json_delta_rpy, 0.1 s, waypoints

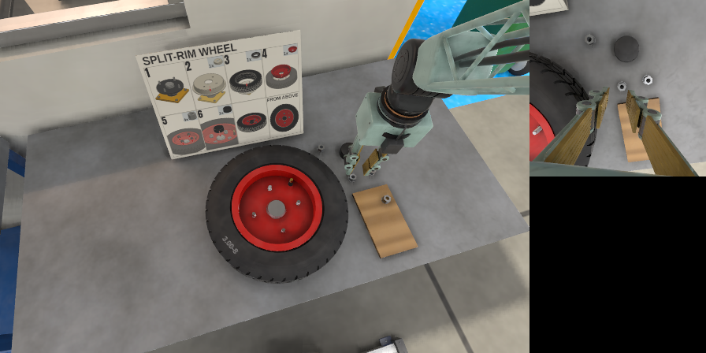R 610 -445 896, 0 2 -100, -55 -83 -1, 36. Base. Camera 450 -39 1575, 35 -23 -91, -52 -85 1

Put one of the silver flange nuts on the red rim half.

{"arm": {"position": {"x": 0.8, "y": -11.6, "z": -16.0}, "rotation": {"roll": -1.0, "pitch": 0.0, "yaw": -1.7}}, "base": {"forward": 0.0, "left": -0.1, "turn_left": 0.0}}
